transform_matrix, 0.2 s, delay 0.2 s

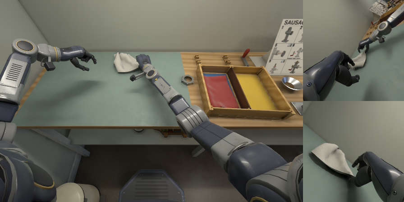R 777 84 888, 62 25 -75, 69 28 67, 18, tips 15 24 124, 15 70 125, 6 44 74, -10 40 66, -21 39 59. L 624 310 1004, 24 -29 -93, -60 71 -38, 21, tips 14 -22 124, 15 -72 125, 6 -43 74, -10 -40 66, -22 -39 60. Base. Head 0 55. Camera 106 2 1431, 57 0 -82, 0 -100 0
right matrix: -0.371 0.692 0.619 0.777 0.929 0.275 0.249 0.084 0.002 0.667 -0.745 0.888; gripper: 0.018; thumb: 0.015 0.024 0.124; index: 0.015 0.070 0.125; middle: 0.006 0.044 0.074; ring: -0.010 0.040 0.066; little: -0.021 0.039 0.059
left matrix: -0.764 -0.599 0.240 0.624 -0.645 0.707 -0.290 0.310 0.004 -0.377 -0.926 1.004; gripper: 0.021; thumb: 0.014 -0.022 0.124; index: 0.015 -0.072 0.125; middle: 0.006 -0.043 0.074; ring: -0.010 -0.040 0.066; little: -0.022 -0.039 0.060
base: 0.000 0.000 0.000
head: 0.000 0.958

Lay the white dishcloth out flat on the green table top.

right matrix: -0.372 0.691 0.619 0.772 0.928 0.276 0.249 0.084 0.001 0.668 -0.744 0.885; gripper: 0.000; thumb: 0.018 0.053 0.115; index: 0.019 0.041 0.116; middle: 0.007 0.044 0.069; ring: -0.010 0.040 0.061; little: -0.020 0.040 0.055
left gripper: 0.020; thumb: 0.015 -0.022 0.124; middle: 0.006 -0.043 0.075; ring: -0.010 -0.040 0.067; little: -0.021 -0.039 0.059
